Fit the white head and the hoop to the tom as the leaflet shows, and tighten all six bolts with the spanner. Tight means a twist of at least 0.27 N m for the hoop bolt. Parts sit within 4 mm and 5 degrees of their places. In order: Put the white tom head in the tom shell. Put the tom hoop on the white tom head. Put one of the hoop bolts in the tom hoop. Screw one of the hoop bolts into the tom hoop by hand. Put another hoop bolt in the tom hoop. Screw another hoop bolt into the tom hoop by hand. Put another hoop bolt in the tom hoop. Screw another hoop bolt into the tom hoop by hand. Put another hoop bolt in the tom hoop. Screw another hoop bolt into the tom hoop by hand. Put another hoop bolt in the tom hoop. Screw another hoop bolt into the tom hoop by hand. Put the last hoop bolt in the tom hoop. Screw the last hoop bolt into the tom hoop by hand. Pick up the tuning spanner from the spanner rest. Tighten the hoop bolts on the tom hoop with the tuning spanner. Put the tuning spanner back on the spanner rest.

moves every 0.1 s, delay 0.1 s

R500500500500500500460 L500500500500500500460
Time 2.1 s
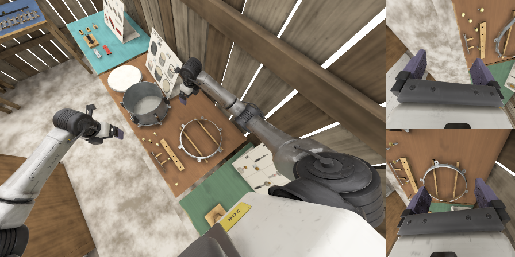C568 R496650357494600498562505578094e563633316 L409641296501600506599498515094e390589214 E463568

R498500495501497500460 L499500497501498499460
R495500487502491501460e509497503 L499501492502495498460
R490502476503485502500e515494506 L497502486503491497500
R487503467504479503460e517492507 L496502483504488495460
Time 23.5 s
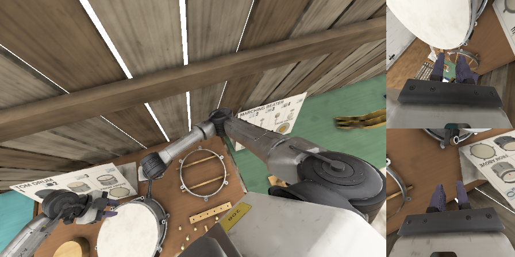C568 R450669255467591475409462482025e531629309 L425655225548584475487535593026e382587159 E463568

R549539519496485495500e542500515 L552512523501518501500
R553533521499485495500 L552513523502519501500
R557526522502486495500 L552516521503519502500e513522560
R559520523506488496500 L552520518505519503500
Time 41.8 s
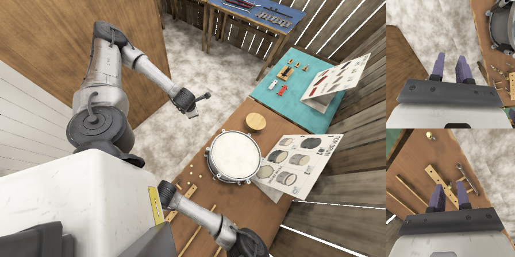C564 R465684240482596480462512592026e544639207 L502657349525594524527517405026e426574369 E570564

R488508489506501499500
R481512482508502498500
R477515476509502496500
R473517472508502494500
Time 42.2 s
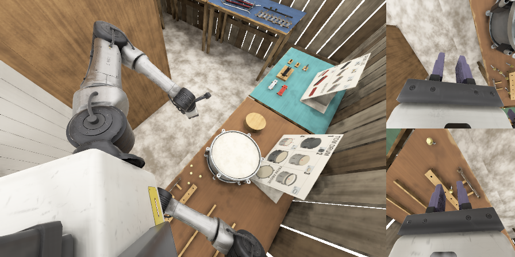C564 R459689236484598488463505593026e540644204 L501658348525594524527517405026e424576369 E570564

R471518469506503492500
R473517472504502491500
R477514476503502492500
R484510483502501494500
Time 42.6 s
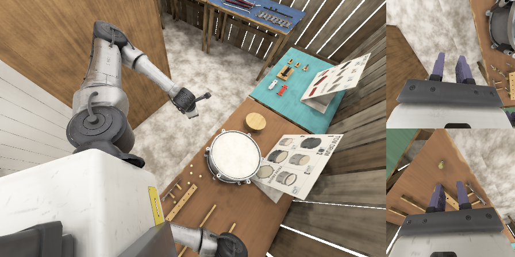C564 R447696223494600498467500594026e528651201 L500658348525594524527517405026e424576369 E570564

R490506489501501496500
R496503495
hold
hold
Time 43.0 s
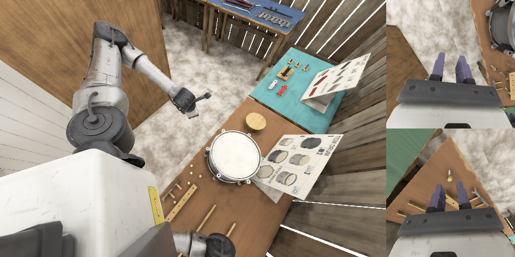C564 R442699218501600500468500595026e522655200 L501658348525594524527517405026e424576369 E570564

hold
R500504499500494500500e500500502
R500508499500487500500e500497507
R499511500500482500500e500497507
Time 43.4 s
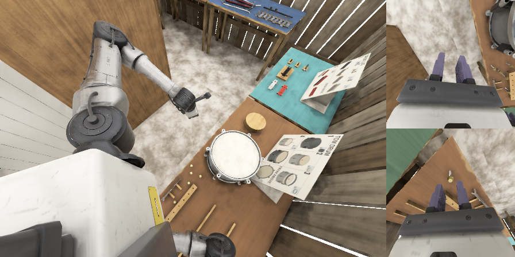C564 R442701217501600500463500593026e522654200 L501658348525594524527517405026e424576369 E570564

R499513500500481500500e498501499
R500513499499485500500e498502497
R500511499499491500500
R500510501500496500500
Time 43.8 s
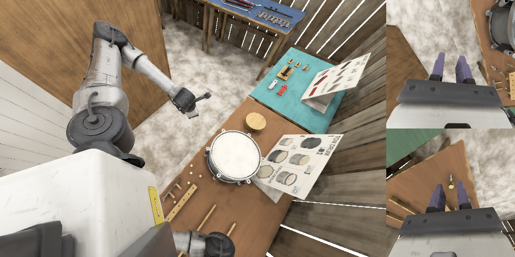C564 R442706217501600499441501581026e521654201 L501658348525594524527517405026e424576369 E570564

R500509500500499500473
hold
R500501500
hold
